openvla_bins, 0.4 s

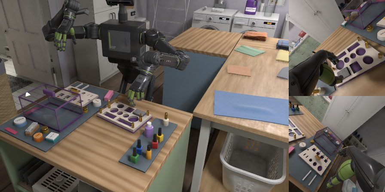R -417 -279 1296, -1 86 50, -32 47 -82, 96, tips 15 -12 123, 21 106 124, 4 106 125, -13 107 122, -28 104 102. L -39 23 1164, -1 87 50, 58 -40 71, 45, tips 15 -17 124, 23 -77 125, 7 -77 125, -10 -41 66, -22 -39 59. Base. Camera 698, 1 -87 -50

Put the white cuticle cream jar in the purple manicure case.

128 128 128 128 128 128 255 128 128 128 128 128 128 128 128 128 128 128 128 128 128 128 77 109 143 128 128 127 136 128 130 128 128 126 128 128 126 128 128 128 128 128 128 128 128 128 128
